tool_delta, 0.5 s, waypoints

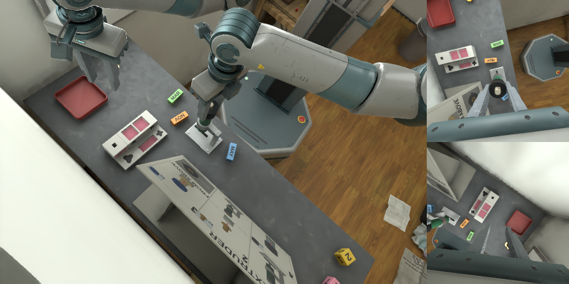R -154 558 355, 0 100 0, -96 0 29, 44. L 100 599 326, 0 100 0, 73 0 68, 43. Camera 1543, 17 92 36, 98 -18 0

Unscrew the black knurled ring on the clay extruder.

R500500500 L501499499500500493487
